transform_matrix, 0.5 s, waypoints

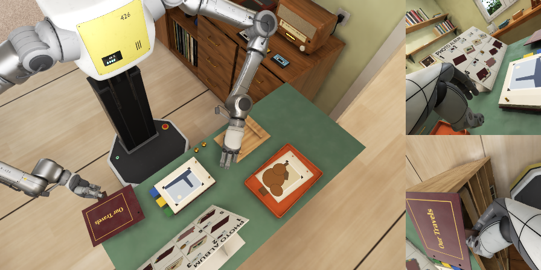R 347 -347 21, 80 60 -1, 0 -2 -100, 0, tips 18 45 132, 17 59 136, 7 47 72, -11 44 64. L 573 118 119, 22 -27 -94, -60 72 -35, 36, tips 14 -24 134, 26 -76 135, 7 -77 135, -11 -44 71. Base. Camera 851 -241 1108, -38 32 -87, 63 78 1
right matrix: 0.599 -0.004 0.801 0.347 -0.801 -0.017 0.599 -0.347 0.011 -1.000 -0.013 0.021; gripper: 0.000; thumb: 0.018 0.045 0.132; index: 0.017 0.059 0.136; middle: 0.007 0.047 0.072; ring: -0.011 0.044 0.064
left matrix: -0.770 -0.599 0.220 0.573 -0.638 0.722 -0.267 0.118 0.001 -0.346 -0.938 0.119; gripper: 0.036; thumb: 0.014 -0.024 0.134; index: 0.026 -0.076 0.135; middle: 0.007 -0.077 0.135; ring: -0.011 -0.044 0.071
base: 0.000 0.000 0.000

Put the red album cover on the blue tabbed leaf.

right matrix: 0.598 0.051 0.800 0.347 -0.801 0.001 0.599 -0.347 0.029 -0.999 0.042 0.073; thumb: 0.023 0.087 0.106; index: 0.030 0.010 0.098; middle: 0.007 0.048 0.068; ring: -0.011 0.046 0.060
left matrix: -0.770 -0.599 0.220 0.573 -0.638 0.722 -0.267 0.119 0.001 -0.346 -0.938 0.119; thumb: 0.014 -0.024 0.135
